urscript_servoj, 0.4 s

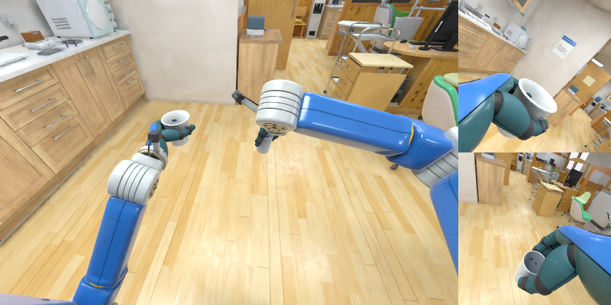R joints 72 49 -55 121 48 -109 126, 559 -88 995, 27 26 -93, 69 -72 0, 34, tips 15 20 125, 21 69 125, 4 69 125. L joints 11 15 -11 139 -6 -65 105, 563 135 1034, 74 -66 -15, -66 -75 0, 23, tips 15 -29 124, 22 -70 125, 4 -63 125. Torso joints 531. Base. Head 2 42. Camera 134 4 1327, 74 2 -68, 3 -100 0
servoj([1.2623, 0.8545, -0.9550, 2.1159, 0.8325, -1.9036, 2.2065]) # right
rq_move(164) # right
set_thumb([0.015, 0.020, 0.125]) # right
set_index([0.021, 0.069, 0.125]) # right
set_middle([0.004, 0.069, 0.125]) # right
servoj([0.1959, 0.2668, -0.1983, 2.4176, -0.1006, -1.1432, 1.8363]) # left
rq_move(194) # left
set_thumb([0.015, -0.029, 0.124]) # left
set_index([0.022, -0.070, 0.125]) # left
set_middle([0.004, -0.063, 0.125]) # left
set_torso([0.531])
set_base([0.000, 0.000, 0.0000])
set_head([0.0308, 0.7414])

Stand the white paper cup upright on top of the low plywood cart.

servoj([1.2617, 0.8544, -0.9556, 2.1124, 0.8322, -1.9011, 2.2042]) # right
rq_move(204) # right
set_thumb([0.017, 0.031, 0.123]) # right
set_index([0.021, 0.062, 0.124]) # right
set_middle([0.005, 0.065, 0.124]) # right
servoj([0.1971, 0.2665, -0.1984, 2.4141, -0.1002, -1.1419, 1.8362]) # left
rq_move(233) # left
set_thumb([0.016, -0.032, 0.123]) # left
set_index([0.021, -0.067, 0.125]) # left
set_base([0.077, -0.008, -0.0399])
set_head([0.0288, 0.7413])
